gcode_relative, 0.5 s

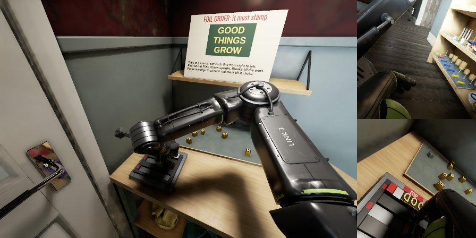R 456 -150 892, 0 0 -100, 67 -75 0, 9, tips 16 30 124, 16 63 126, 7 45 63, -10 43 56, -22 42 51. L -62 380 401, -65 51 -56, 66 75 -7, 96, tips 15 12 123, 21 -106 124, 4 -106 125, -13 -107 122, -28 -104 102. Base. Head -26 31. Camera 102 -39 1297, 77 -38 -51, -44 -90 0

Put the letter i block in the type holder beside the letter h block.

T1 G91 G1 X-0.4 Y0.2 Z1.5 A0.0 B0.0 C0.0 S12.6
T1 M100 (thumb) -1.2 -18.6 4.3
T1 M100 (index) -2.5 19.9 5.6
